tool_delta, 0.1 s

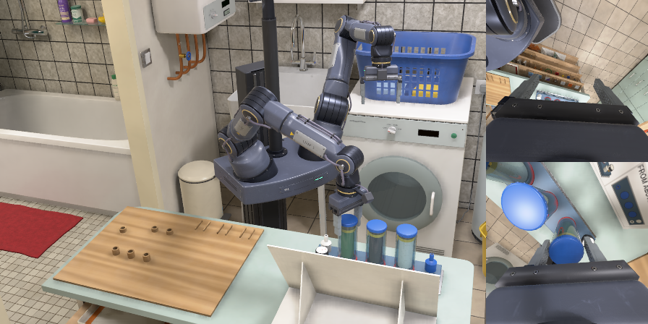R 237 974 1384, 0 100 0, -83 0 -55, 66. L 428 772 1853, -2 98 -20, 99 0 -12, 110. Base. Camera 1125, -4 47 88, 100 8 0

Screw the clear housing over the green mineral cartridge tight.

R500500500500501500496 L500500500 B500500500
